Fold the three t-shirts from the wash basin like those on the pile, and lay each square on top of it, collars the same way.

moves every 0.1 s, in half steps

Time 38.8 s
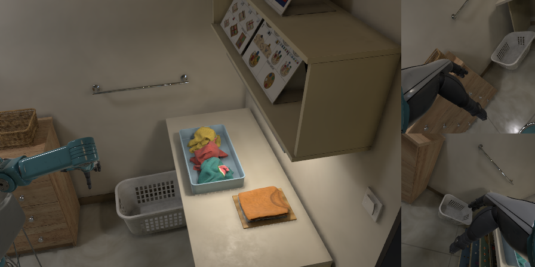C537 R364800568500600500506500600096t515488623i521606624m504606625e391703498 L269799572500600500494500400096t515512623i521394624m504394625e213795529

hold
B502499498
B506498493
B512495486
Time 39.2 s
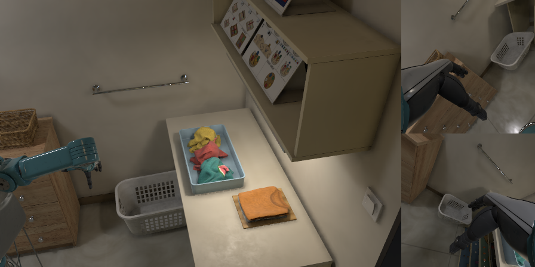C537 R366800568500600500508500600096t515488623i521606624m504606625e392703498 L271799573500600500492500400096t515512623i521394624m504394625e213795530

B518492478
B524490471
B530487464
B536485458
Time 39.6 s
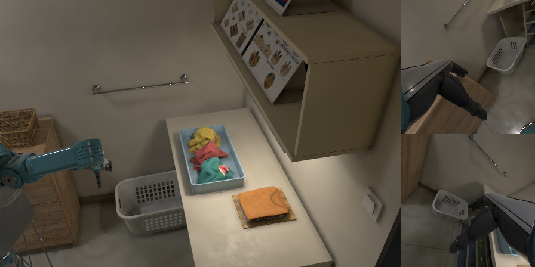C537 R379800568500600500517500599096t515488623i521606624m504606625e397703496 L285799583500600500483500402096t515512623i521394624m504394625e222795544

B540482452
B544480446
B548478441
B552476437
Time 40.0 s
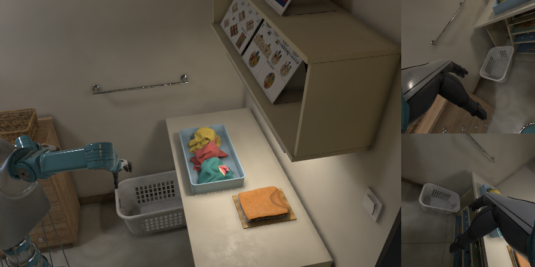C537 R402800566500600500534500594096t515488623i521606624m504606625e408703492 L312799596500600500466500406096t515512623i521394624m504394625e243795567

B556474433
B559472429
B561471425
B562470423
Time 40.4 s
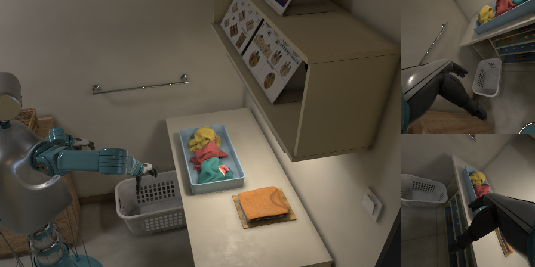C537 R432800557500600500554500584096t515488623i521606624m504606625e420703484 L351799606500600500446500416096t515512623i521394624m504394625e275795593

B563469422
B564469421
B565469421
B564469421
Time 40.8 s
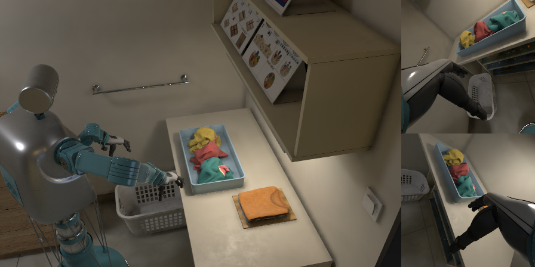C537 R460800540500600500573500569096t515488623i521606624m504606625e432703471 L394799607500600500427500431096t515512623i521394624m504394625e317795612

B563470422
B562471424
B561471427
B558472429
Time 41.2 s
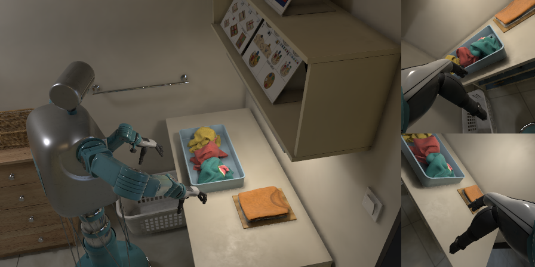C537 R483800517500600500586500550096t515488623i521606624m504606625e440703457 L434799598500600500414500450096t515512623i521394624m504394625e361795621

B555474433
B551476437
B547478442
B543481447
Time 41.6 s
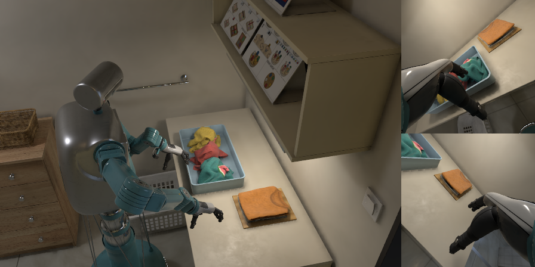C537 R498800495500600500594500533096t515488623i521606624m504606625e443703444 L464799584500600500406500467096t515512623i521394624m504394625e399795620

B539483453
B535485459
B529488465
B523490472
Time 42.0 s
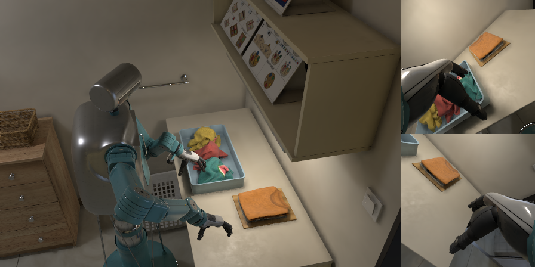C537 R505801480500600500598500521096t515488623i521606624m504606625e445703435 L482799572500600500402500479096t515512623i521394624m504394625e423795615

B517493479
B512496486
B506498493
hold
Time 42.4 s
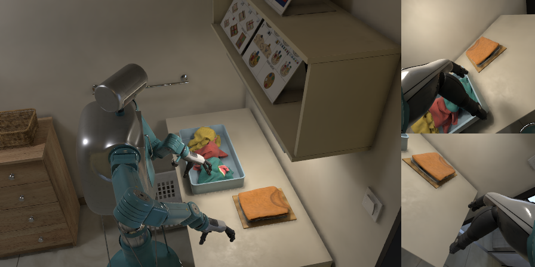C537 R506800476500600500598500518096t515488623i521606624m504606625e445703432 L487799569500600500402500482096t515512623i521394624m504394625e432795613

hold
hold
hold
hold
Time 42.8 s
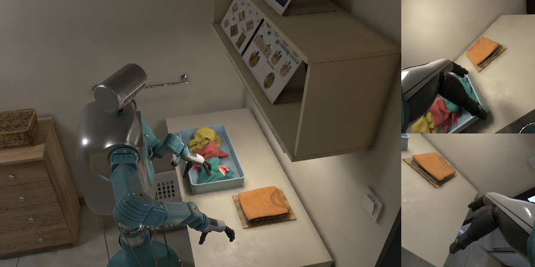C537 R506800476500600500598500518096t515488623i521606624m504606625e445703432 L487799569500600500402500482096t515512623i521394624m504394625e431795613

Re491510495
Re482524488
Re476532484
Re477534486
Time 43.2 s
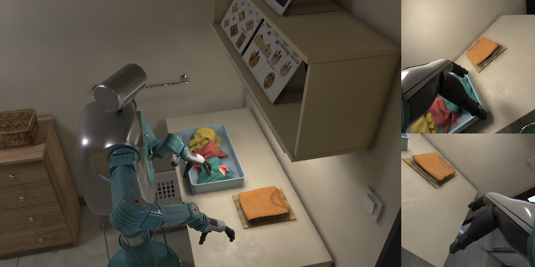C537 R506800476500600500598500518096t515488623i521606624m504606625e442707430 L487799569500600500402500482096t515512623i521394624m504394625e432795613

Re480532487
Re481530490
Re481528490
Re484526493
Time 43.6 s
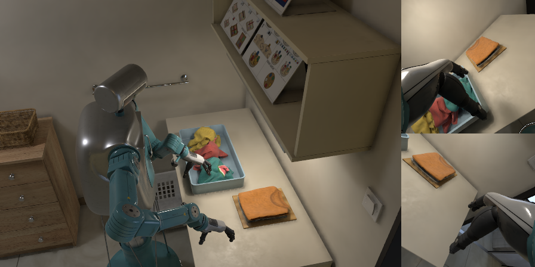C537 R506800476500600500598500518096t515488623i521606624m504606625e438714428 L487799569500600500402500482096t515512623i521394624m504394625e432796613

Re487522494
Re487522494
Re490520496
Re490518496
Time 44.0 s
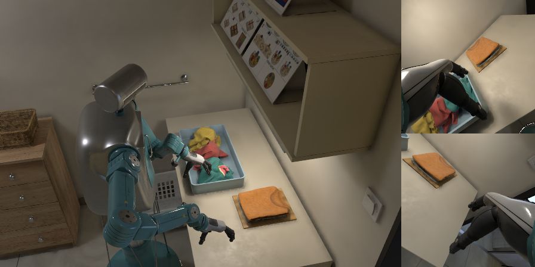C537 R506800476500600500598500518096t515488623i521606624m504606625e435718427 L487799569500600500402500482096t515512623i521394624m504394625e432795613

Re490518496
hold
Re490516497
hold
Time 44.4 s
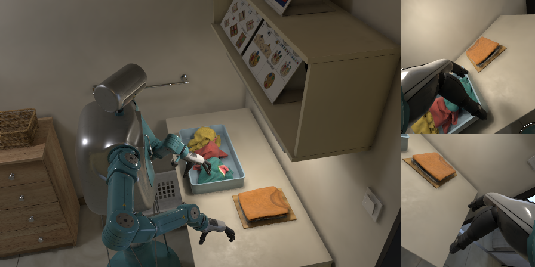C537 R506801476500600500598500518096t515488623i521606624m504606625e433721426 L487800569500600500402500482096t515512623i521394624m504394625e431795613

Re490520497
hold
Re492520497
Le500496504
